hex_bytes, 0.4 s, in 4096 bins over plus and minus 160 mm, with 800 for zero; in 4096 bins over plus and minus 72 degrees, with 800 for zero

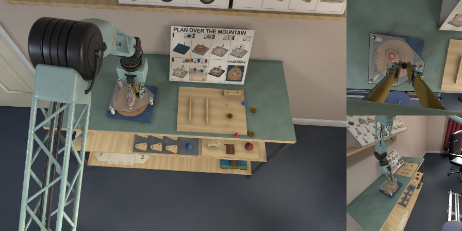R -166 1102 692, 0 100 0, 99 0 -14, 20. Base. Camera 2021, 1 89 46, 100 -1 0

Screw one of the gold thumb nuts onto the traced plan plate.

800800800800800800BD7800800800
